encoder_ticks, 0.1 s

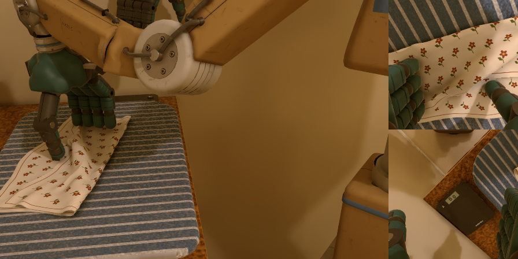R joints 67 -7 49 7 -111 -65, 646 4 266, 0 0 -100, 0 100 0, 156, tips 0 -96 181, 43 93 184, 14 93 184, -14 93 184, -43 93 184. L joints 37 23 66 26 -107 -69, 585 337 111, -8 -6 -100, -31 95 -4, 106, tips 0 67 181, 43 -65 184, 14 -65 184, -14 -65 184, -43 -65 184. Torso joints 739. Camera -94 785 515, 56 -69 -46, -78 -62 -1
2812,1968,2609,2129,782,1309,156,0,-96,181,43,93,184,14,93,184,-14,93,184,-43,93,184,2471,2305,2801,2341,828,1264,106,0,67,181,43,-65,184,14,-65,184,-14,-65,184,-43,-65,184,739

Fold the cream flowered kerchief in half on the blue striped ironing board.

2813,1967,2606,2129,783,1310,156,0,-96,181,43,93,184,14,93,184,-14,93,184,-43,93,184,2470,2305,2797,2343,832,1263,107,0,67,181,43,-64,184,14,-64,184,-14,-64,184,-43,-64,184,739
